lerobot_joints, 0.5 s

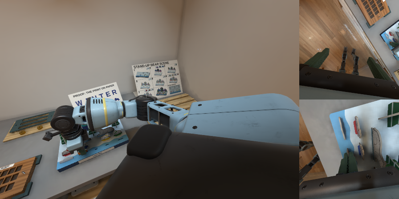R joints 83 36 -67 91 70 -96 -6, 526 -212 47, 0 1 -100, 82 -57 0, 2. L joints 119 25 -70 87 -82 115 -115, 494 125 331, 0 0 -100, 0 -100 0, 110. Torso joints 464. Base. Head -63 34. Camera 116 -79 541, 37 -74 -56, -89 -45 0
{"right_j1.pos": 83.3, "right_j2.pos": 36.4, "right_j3.pos": -67.1, "right_j4.pos": 90.9, "right_j5.pos": 69.8, "right_j6.pos": -96.3, "right_j7.pos": -6.0, "right_grip.pos": 2, "left_j1.pos": 118.9, "left_j2.pos": 24.5, "left_j3.pos": -69.6, "left_j4.pos": 86.6, "left_j5.pos": -81.9, "left_j6.pos": 114.6, "left_j7.pos": -114.6, "left_grip.pos": 100, "t1.pos": 464.2, "forward.pos": 0.0, "left.pos": 0.0, "turn_left.pos": 0.0, "pan.pos": -63.4, "tilt.pos": 34.0}

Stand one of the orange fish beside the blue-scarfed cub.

{"right_j1.pos": 82.7, "right_j2.pos": 36.3, "right_j3.pos": -67.3, "right_j4.pos": 90.5, "right_j5.pos": 69.2, "right_j6.pos": -95.5, "right_j7.pos": -6.2, "right_grip.pos": 0, "left_j1.pos": 118.9, "left_j2.pos": 24.5, "left_j3.pos": -69.6, "left_j4.pos": 86.5, "left_j5.pos": -81.9, "left_j6.pos": 114.6, "left_j7.pos": -114.7, "left_grip.pos": 100, "t1.pos": 464.2, "forward.pos": 0.2, "left.pos": 0.1, "turn_left.pos": 0.0, "pan.pos": -63.4, "tilt.pos": 34.0}
